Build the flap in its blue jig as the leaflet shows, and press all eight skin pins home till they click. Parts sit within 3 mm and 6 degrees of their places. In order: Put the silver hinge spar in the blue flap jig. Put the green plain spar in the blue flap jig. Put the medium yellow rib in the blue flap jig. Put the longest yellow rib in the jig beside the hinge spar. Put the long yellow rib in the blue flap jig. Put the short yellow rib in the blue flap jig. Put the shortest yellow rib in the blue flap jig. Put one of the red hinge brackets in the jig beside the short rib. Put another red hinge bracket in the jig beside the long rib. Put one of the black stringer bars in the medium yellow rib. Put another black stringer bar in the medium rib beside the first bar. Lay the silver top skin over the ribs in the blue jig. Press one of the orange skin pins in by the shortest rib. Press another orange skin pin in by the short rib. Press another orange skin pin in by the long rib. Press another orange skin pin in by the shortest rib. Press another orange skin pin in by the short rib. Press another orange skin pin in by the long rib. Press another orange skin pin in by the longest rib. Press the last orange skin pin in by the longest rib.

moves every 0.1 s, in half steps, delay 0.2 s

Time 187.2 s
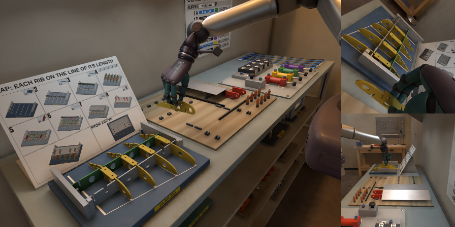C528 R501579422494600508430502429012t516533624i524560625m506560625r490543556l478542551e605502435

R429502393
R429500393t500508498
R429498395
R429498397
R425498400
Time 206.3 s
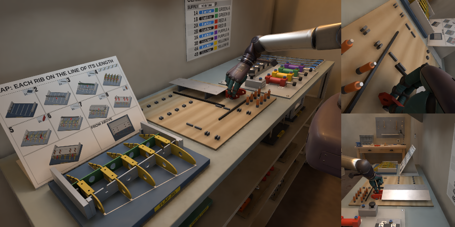C528 R566602489479596518431498428002t515538624i524555625m506555625r490540559l479539553e644535433

R506494492
R509486490r500501499l500501499
R509478490
R507464490
R506452490r499502499l500501500
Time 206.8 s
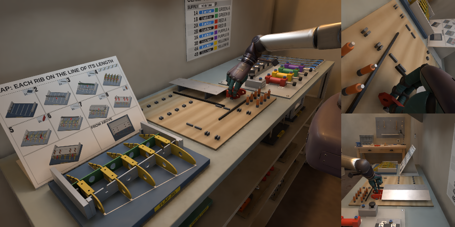C528 R567601488479596518431498428002t515538624i524555625m506555625r490541557l478541551e645535432

R501444488
R497444482e512474493
R482448461498500500500e514474491
R467454440e517474489
R454460418e519472487
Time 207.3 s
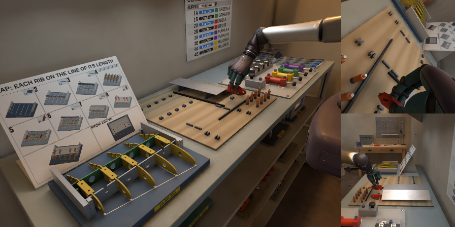C528 R567593486479596518431498428002t515538624i524555625m506555625r490543556l478542551e647530431

R447464406498500500500e521470485
R441476395e515472487
R432482389e508472492
R426490383e500474496
R424494382e494474500
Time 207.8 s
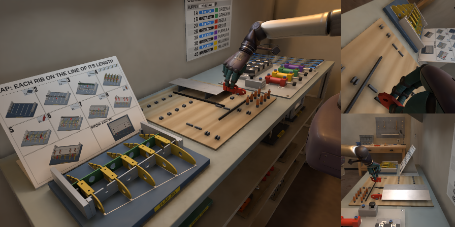C528 R558586471479596517431497428002t515538624i524555625m506555625r490543556l478542551e651524428

R424496380e486474503
R426498380e480474507
R428496379e472470509
R428494379e465466512
R428494381e457464514
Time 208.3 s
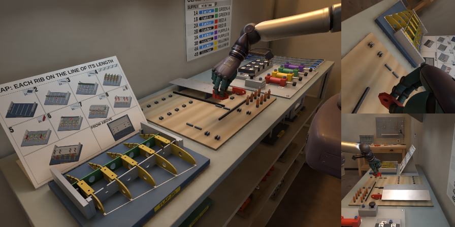C528 R543585448479596516430497428002t515538624i524555625m506555625r490543556l478542551e650518428

R428496383e447462515
R428496383e437458515
R428496383e427454516
R430496381e416448512
R430496381e406444509
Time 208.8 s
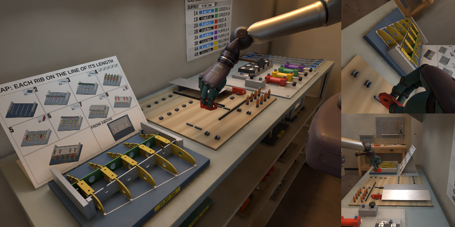C528 R528585426479596516431497428002t515538624i524555625m506555625r490543556l478542551e641511431

R426498385e394442505
R422498390e382440500
R419500392e369440492
R417500394
R415500394
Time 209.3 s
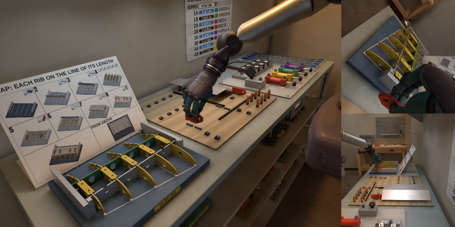C528 R513584405479596516431497428002t515538624i524555625m506555625r490543556l478542551e622500433

R413498392
R412498390
R412496390
R414498390
R417500392
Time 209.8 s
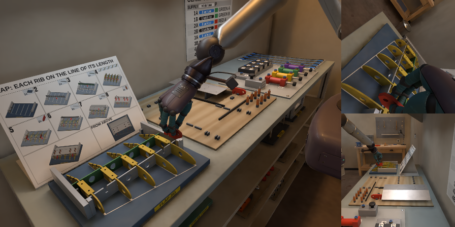C528 R496585384479596516431497428002t515538624i524555625m506555625r490543556l478542551e594487427

R417498396
R415498398
R415496396
R415498396
R421500400
